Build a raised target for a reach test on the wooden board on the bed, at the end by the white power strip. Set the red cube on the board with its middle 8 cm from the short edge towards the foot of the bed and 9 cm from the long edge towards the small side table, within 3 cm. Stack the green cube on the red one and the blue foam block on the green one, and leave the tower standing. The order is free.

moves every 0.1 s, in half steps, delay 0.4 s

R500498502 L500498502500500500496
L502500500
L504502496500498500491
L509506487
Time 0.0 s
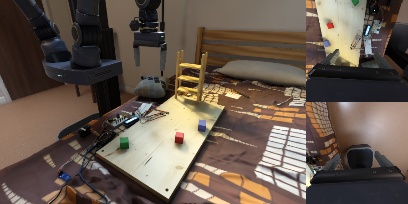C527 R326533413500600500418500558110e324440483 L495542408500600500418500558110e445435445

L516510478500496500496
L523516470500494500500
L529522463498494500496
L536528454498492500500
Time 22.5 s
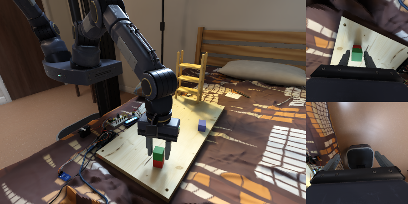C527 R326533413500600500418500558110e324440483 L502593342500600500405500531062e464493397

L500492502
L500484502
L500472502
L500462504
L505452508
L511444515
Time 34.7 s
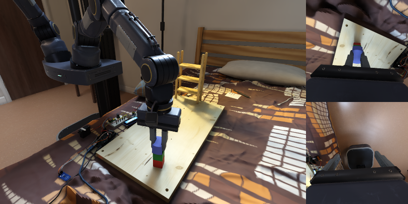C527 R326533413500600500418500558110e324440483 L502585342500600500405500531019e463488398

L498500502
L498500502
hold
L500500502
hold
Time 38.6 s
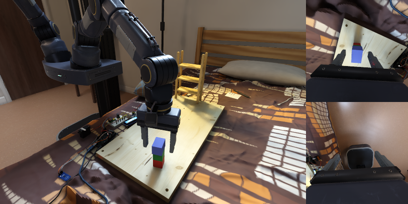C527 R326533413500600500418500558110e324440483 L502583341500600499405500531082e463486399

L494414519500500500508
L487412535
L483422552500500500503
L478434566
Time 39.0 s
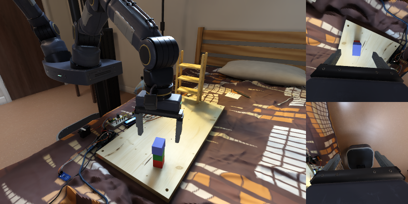C527 R326533413500600500418500558110e324440483 L502571342500600499405500531099e461477402

L475452573
L475466575
L477474573
L478482562
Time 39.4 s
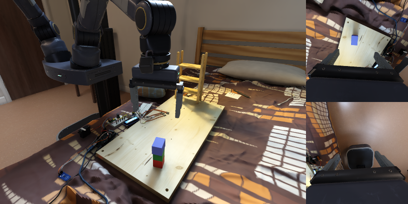C527 R326533413500600500418500558110e324440483 L499554350500600499405501531110e457461411

L481486550
L487492533
L494494521
L497498512
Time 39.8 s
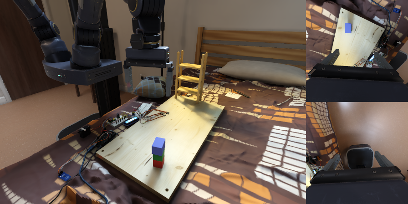C527 R326533413500600500418500558110e324440483 L494547365500600499405501531110e453449422

hold
hold
hold
hold
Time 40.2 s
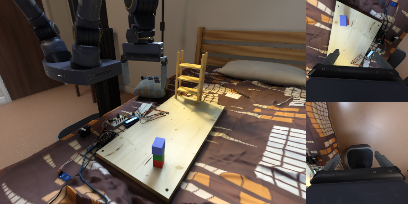C527 R326533412500600500418500558110e324440483 L491546371500600499405500531110e452446425

hold
hold
hold
hold
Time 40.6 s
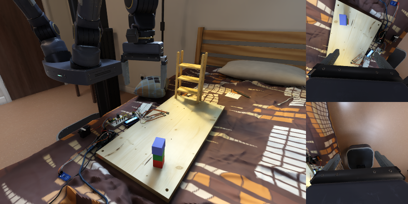C527 R326533413500600500418500558110e324440483 L491546371500600500405500531110e452446425

hold
hold
hold
hold
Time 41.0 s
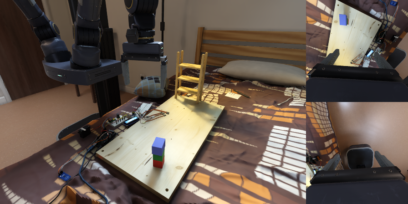C527 R326533413500600500418500558110e324440483 L491546371500600500405500531110e452446425

done
